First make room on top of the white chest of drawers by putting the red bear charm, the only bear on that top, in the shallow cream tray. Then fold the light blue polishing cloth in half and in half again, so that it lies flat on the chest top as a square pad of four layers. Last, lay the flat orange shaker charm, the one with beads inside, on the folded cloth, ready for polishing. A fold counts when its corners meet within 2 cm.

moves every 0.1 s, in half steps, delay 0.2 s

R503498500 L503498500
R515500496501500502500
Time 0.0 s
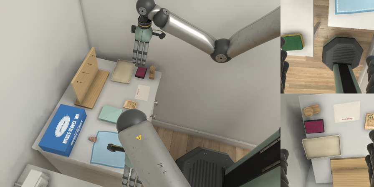C553 R509668442500600500475500403126t500425645i523574647m500574647r477574647e591639415 L505678309500600500525500597126t500576645i523426647m500426647r477426647e532586245

R533502490501500504500
R554506482502500509500
R571506474503500510500
R583508470502500513500
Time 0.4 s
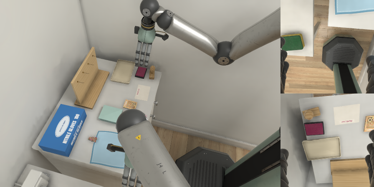C553 R513669441498600501475500403126t500425645i523574647m500574647r477574647e594641414 L505678309500600500525500597126t500576645i523426647m500426647r477426647e532586245

R590510467504500515500
R595514466504500515500
R596516465504500515500
R588514467502500513500
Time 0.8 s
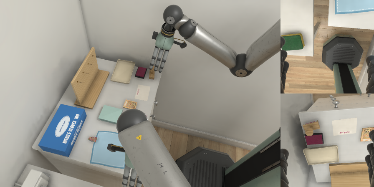C553 R531671434487599504476500403126t500425645i523574647m500574647r477574647e614651406 L505678309500600500525500597126t500576645i523426647m500426647r477426647e532586245

R577512472503500510500e597504470
R562510479502500509500e580500477
R544504485502500506500e554498482
R526502491e530498487
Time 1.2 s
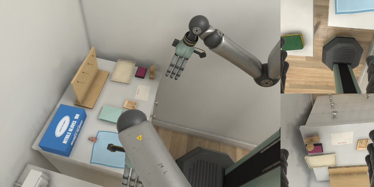C553 R549674427477597506475500403126t500425645i523574647m500574647r477574647e639654397 L505678309500600500525500597126t500576645i523426647m500426647r477426647e532586245

R510500497e509498496
R503500500e498500501
Re498502501
hold
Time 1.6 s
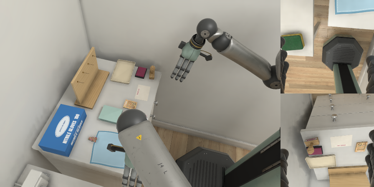C553 R554674425475597507475500403126t500425645i523574647m500574647r477574647e647654394 L505678309500600500525500597126t500576645i523426647m500426647r477426647e532586245

hold
hold
R506498501
hold
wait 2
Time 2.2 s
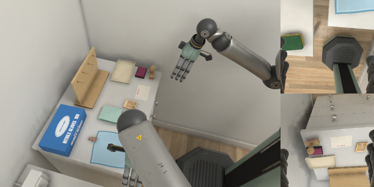C553 R554675425475597507475500403126t500425645i523574647m500574647r477574647e647654394 L505678309500600500525500597126t500576645i523426647m500426647r477426647e532586245

Li500498499r500498499
Li500490495r500490495
Li500486493r500486493
Li500480489r500480489
Li500485491r500485491
Li500487491r500487491
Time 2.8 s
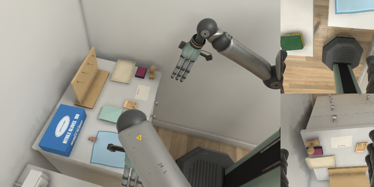C553 R554674425475597507475500403126t500425645i523574647m500574647r477574647e647654394 L505678309500600500525500597126t500576645i523419643m500426647r477419643e532586245

Li500490492r500490492
hold
hold
L501498502i500499499r500499499
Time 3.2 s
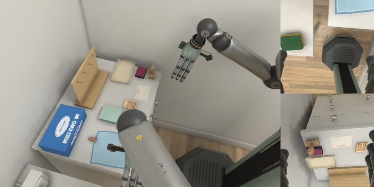C553 R554674425475597507475500403126t500425645i523574647m500574647r477574647e647654394 L505678309500600500525500597126t500576645i523401632m500426647r477401632e532586245

L499498506501498502500
L495496516504492505500
L489494526505488506500
L484492535509484508500
